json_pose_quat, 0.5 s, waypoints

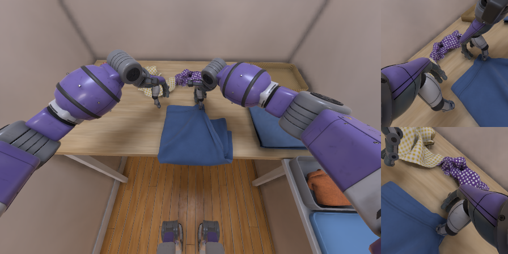R 607 -41 820, -22 3 -98, 96 17 -21, 40, tips 15 19 125, 24 74 125, 6 74 125, -10 40 66. L 564 121 888, -11 -7 -99, -95 29 9, 56, tips 15 -12 124, 24 -82 125, 6 -82 125, -10 -40 66. Base. Head 0 57. Camera 151 0 1313, 54 0 -84, 0 -100 0
{"right": {"position": [0.607, -0.041, 0.820], "rotation": [0.094, -0.642, -0.759, 0.057], "gripper": 0.040, "thumb": [0.015, 0.019, 0.125], "index": [0.024, 0.074, 0.125], "middle": [0.006, 0.074, 0.125], "ring": [-0.010, 0.040, 0.066]}, "left": {"position": [0.564, 0.121, 0.888], "rotation": [0.067, 0.595, -0.801, -0.005], "gripper": 0.056, "thumb": [0.015, -0.012, 0.124], "index": [0.024, -0.082, 0.125], "middle": [0.006, -0.082, 0.125], "ring": [-0.010, -0.040, 0.066]}, "base": [0.000, 0.000, 0.000], "head": [-0.001, 0.999]}

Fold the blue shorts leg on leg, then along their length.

{"right": {"position": [0.599, -0.043, 0.817], "gripper": 0.013, "thumb": [0.015, 0.033, 0.125], "index": [0.024, 0.062, 0.126], "middle": [0.006, 0.062, 0.125], "ring": [-0.010, 0.040, 0.065]}, "left": {"thumb": [0.015, -0.011, 0.124], "ring": [-0.010, -0.040, 0.065]}}
